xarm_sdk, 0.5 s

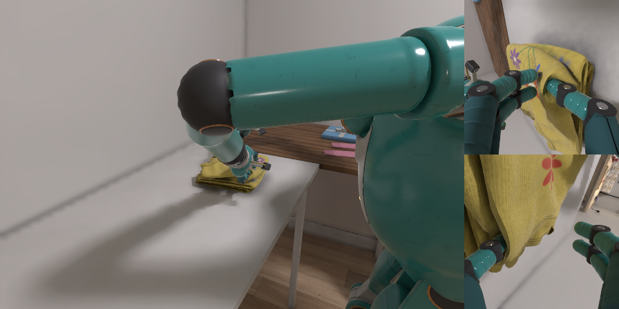R 573 -131 881, 10 85 -52, -26 53 81, 75, tips 0 -47 146, 12 45 147, -12 45 147. L 450 -27 867, 16 -81 -57, 7 58 -81, 10, tips 0 14 145, 12 -12 146, -12 -13 146. Base. Camera 117 694 1229, 44 -82 -37, -88 -48 -1
right.set_servo_cartesian([572.7, -130.8, 880.8, 123.0, 15.8, -176.9])
right.set_gripper_position(502)
right.move_thumb(0.0, -46.6, 145.7)
right.move_index(11.5, 45.1, 146.6)
right.move_middle(-11.5, 45.0, 146.6)
left.set_servo_cartesian([449.6, -27.0, 867.4, -125.1, 8.6, -174.6])
left.set_gripper_position(64)
left.move_thumb(0.0, 14.1, 145.2)
left.move_index(11.5, -12.3, 145.9)
left.move_middle(-11.5, -12.8, 146.3)
base.move(0.0, 0.0, 0.0)

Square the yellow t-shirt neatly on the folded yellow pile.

right.set_servo_cartesian([572.8, -130.9, 880.8, 123.0, 15.8, -176.9])
right.set_gripper_position(501)
right.move_thumb(0.0, -46.2, 145.7)
right.move_index(11.5, 46.0, 146.6)
right.move_middle(-11.5, 45.7, 146.6)
left.set_servo_cartesian([444.9, -5.9, 880.2, -123.2, 10.5, -174.6])
left.set_gripper_position(229)
left.move_thumb(0.0, 28.7, 145.2)
left.move_index(11.5, -27.6, 146.0)
left.move_middle(-11.5, -27.7, 146.3)
base.move(-0.1, 0.0, 0.0)
